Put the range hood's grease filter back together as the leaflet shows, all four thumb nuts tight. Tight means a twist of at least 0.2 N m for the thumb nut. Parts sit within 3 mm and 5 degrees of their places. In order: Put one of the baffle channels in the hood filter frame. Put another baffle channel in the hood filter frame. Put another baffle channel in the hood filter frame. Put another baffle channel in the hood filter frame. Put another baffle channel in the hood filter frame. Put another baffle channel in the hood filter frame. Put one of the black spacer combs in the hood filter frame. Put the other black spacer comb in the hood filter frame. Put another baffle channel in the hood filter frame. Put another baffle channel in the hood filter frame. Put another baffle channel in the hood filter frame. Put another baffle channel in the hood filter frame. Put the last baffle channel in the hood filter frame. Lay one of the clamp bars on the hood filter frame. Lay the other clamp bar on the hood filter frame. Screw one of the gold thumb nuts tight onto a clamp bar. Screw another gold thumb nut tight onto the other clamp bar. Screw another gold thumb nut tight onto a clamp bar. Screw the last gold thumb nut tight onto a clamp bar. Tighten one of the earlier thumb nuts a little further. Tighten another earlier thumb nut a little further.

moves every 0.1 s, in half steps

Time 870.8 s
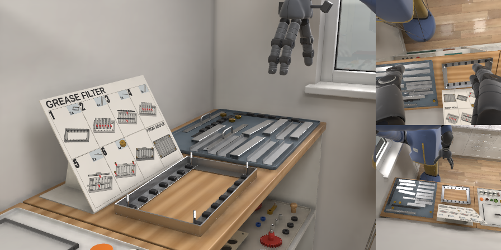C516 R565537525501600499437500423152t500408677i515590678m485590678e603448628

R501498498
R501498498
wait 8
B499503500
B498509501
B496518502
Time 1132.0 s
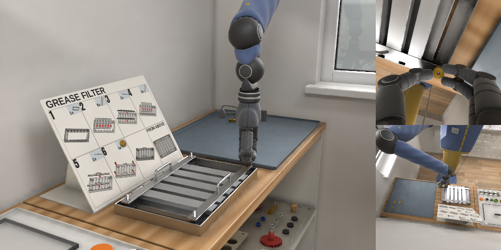C516 R537608531500600500518500598015t500479659i515516661m485517660e576461611

R504498495501594502500
R504496495501594502500
R504496495500594500500e512522511
R502498496500596500500
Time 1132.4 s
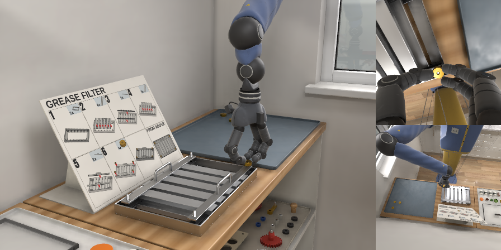C516 R537608531500600500584500554015t500479659i515516661m485517660e578466613

R502496496500596500500e512520511
R502496496500594500500
R501496494500594500500e507518507
R501496494500594500500
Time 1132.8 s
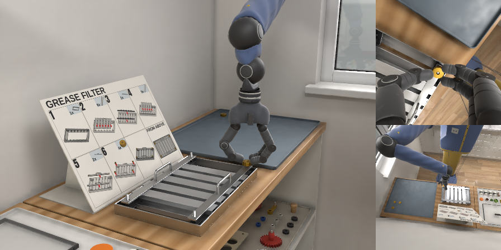C516 R537608531500600500600500494015t500478659i515516661m485516660e579470615

R501496494500594500500
R501496494500594500500e510524508
R501496494500596500500
R501496494500594500500
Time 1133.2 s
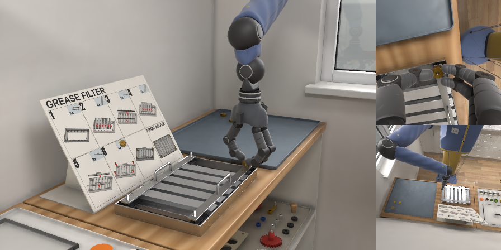C516 R537608531500600500564500423015t500478659i515516661m485516660e581475616

R501496497500594500500
R501496497500594500500
R501496497500594500500
R501496497501594502500e506506505
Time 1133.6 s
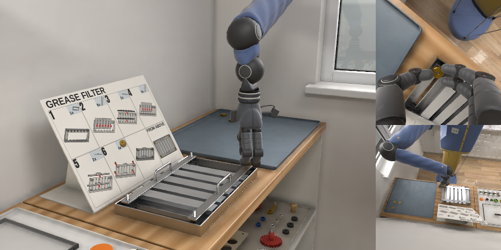C516 R537608531500600500497500400015t500478659i515516661m485516660e583480617

R501496497501596502500
R501496497498596501500i500493496m500494497e515512507
R501496497498594501500
R501496497500594500500
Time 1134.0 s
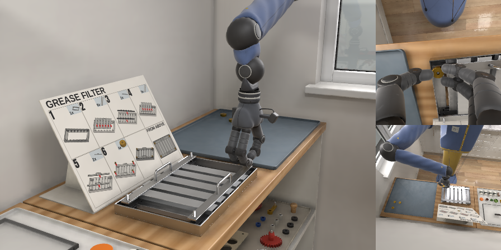C516 R537608531500600500431500427015t500478659i515516661m485516660e584482618

R501496497500594500500e510518508
R501496497501594502500
R501496497501594502500
R501496497500594500500e513516508
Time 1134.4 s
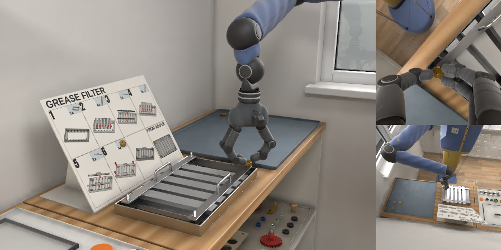C516 R537608531500600500400500491015t500478659i515516661m485516660e585487618

R501496497498592501500
R501496497500562500500e509508506
R502496496500524500500
hold
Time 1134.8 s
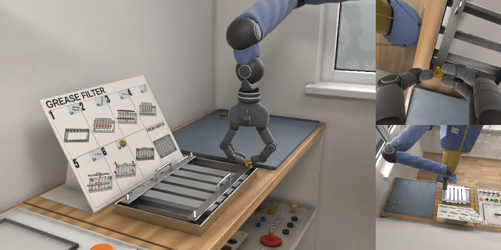C516 R537609531500600500404500528015t500479659i515516661m485516660e586488619

hold
R502498496t500505498i500495497m500496498e501488502
R502500496500494500500t500501500i500499500m500499500e492472496
R502502496500464500500t500499500i500501500m500501500e491464494
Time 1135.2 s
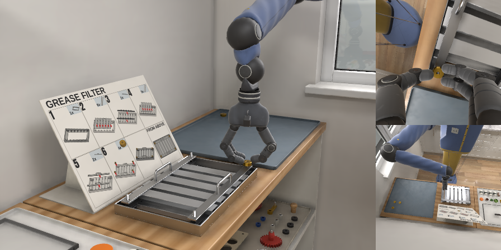C516 R537609531500600500403500523015t500479659i515516661m485517660e585485618

R502500496500432500500t500497500i500503500m500503500
R502500496500414500500t500495500i500504500m500504500e496482501
R503500498500408500500t500498500i500506500m500505500
R499496498500406500500i500504499e497480499
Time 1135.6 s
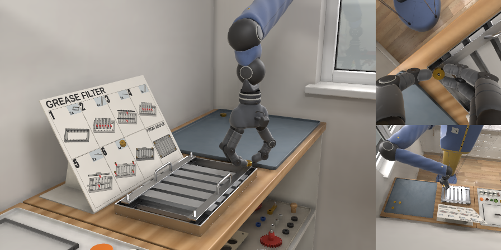C516 R537609531500600500409500459023t500475659i515521661m485521661e583480617

R499496498502406499500
R501498497502406499500t500501500
R501498497500408500500e500484500
R501496497500410500500m500499500e505498504
